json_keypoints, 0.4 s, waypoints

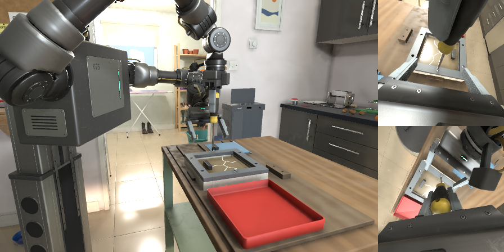R 468 57 1106, 0 0 -100, 30 95 1, 33. L 457 71 1006, 33 -72 -62, -91 -41 0, 110. Base. Camera 474 -670 1216, -12 97 -23, 99 12 0
{"right": {"points": [468.1, 56.3, 1225.6, 460.6, 31.7, 1105.5, 476.3, 81.9, 1105.7]}, "left": {"points": [417.3, 157.4, 1080.1, 397.4, 44.5, 1006.0, 515.8, 98.3, 1006.4]}, "base": [0.0, 0.0, 0.000]}

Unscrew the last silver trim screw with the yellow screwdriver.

{"right": {"points": [467.4, 56.6, 1231.2, 462.3, 48.4, 1111.2, 473.4, 65.3, 1111.2]}, "left": {"points": [417.6, 157.9, 1079.8, 397.7, 45.0, 1005.8, 516.1, 98.8, 1006.1]}}
